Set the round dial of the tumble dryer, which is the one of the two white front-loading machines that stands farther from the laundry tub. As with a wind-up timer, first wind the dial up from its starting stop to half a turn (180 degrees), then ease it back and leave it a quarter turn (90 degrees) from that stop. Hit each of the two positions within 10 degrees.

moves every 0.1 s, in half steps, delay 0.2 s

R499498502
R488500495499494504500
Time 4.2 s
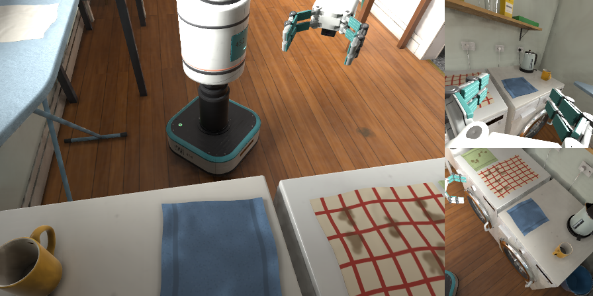C551 R550582380455517412412507547120e532490498

R469502486500488513500
R443508475500478523500
R425512465499470532500
R414516461499466538500
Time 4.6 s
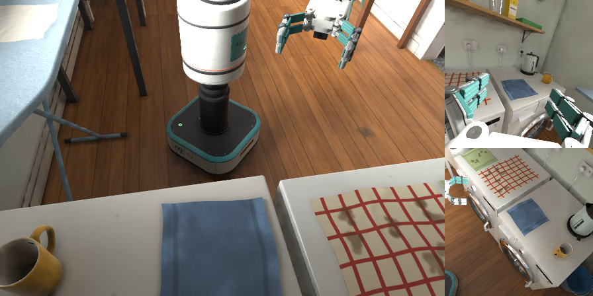C551 R543584377462513408407498538120e529490495

R411518459498466542500
R410520462498466544500
R411522466498468544500
R411524467497470547500
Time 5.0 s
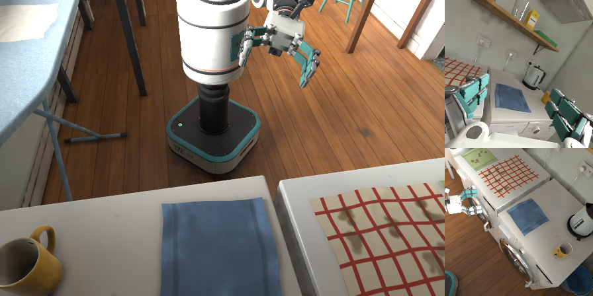C551 R524588368485504401406468513120e518494483

R414528469497472549500
R412534471497472547500
R414540477499472546500
R416546483500474544500
